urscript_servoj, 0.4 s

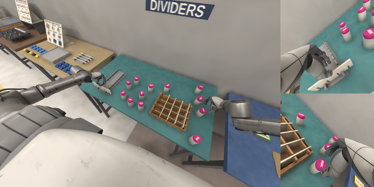R joints 76 67 -121 109 7 -31 107, 612 -276 124, 0 0 -100, 97 24 0, 55, tips 13 15 134, 26 86 135, 7 86 135, -11 44 71. L joints -7 71 -13 102 64 -38 5, 506 582 104, 0 -1 -100, -99 17 0, 20, tips 16 -32 134, 26 -69 136, 7 -69 135, -11 -43 71. Torso joints 906. Base. Camera 122 32 735, 54 24 -81, 41 -91 0
servoj([1.3295, 1.1610, -2.1146, 1.9043, 0.1167, -0.5382, 1.8664]) # right
rq_move(119) # right
set_thumb([0.013, 0.015, 0.134]) # right
set_index([0.026, 0.086, 0.135]) # right
set_middle([0.007, 0.086, 0.135]) # right
set_ring([-0.011, 0.044, 0.071]) # right
servoj([-0.1268, 1.2401, -0.2187, 1.7730, 1.1225, -0.6689, 0.0959]) # left
rq_move(205) # left
set_thumb([0.016, -0.032, 0.134]) # left
set_index([0.026, -0.069, 0.136]) # left
set_middle([0.007, -0.069, 0.135]) # left
set_ring([-0.011, -0.043, 0.071]) # left
set_torso([0.906])
set_base([0.000, 0.000, 0.0000])

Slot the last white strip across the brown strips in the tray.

rq_move(118) # right
set_thumb([0.012, 0.015, 0.134]) # right
set_index([0.026, 0.087, 0.135]) # right
set_ring([-0.011, 0.043, 0.072]) # right
servoj([-0.1358, 1.2345, -0.2041, 1.7259, 1.1069, -0.6561, 0.1156]) # left
rq_move(204) # left
set_thumb([0.015, -0.032, 0.134]) # left
set_middle([0.007, -0.069, 0.136]) # left
set_base([0.000, 0.000, -0.0001])
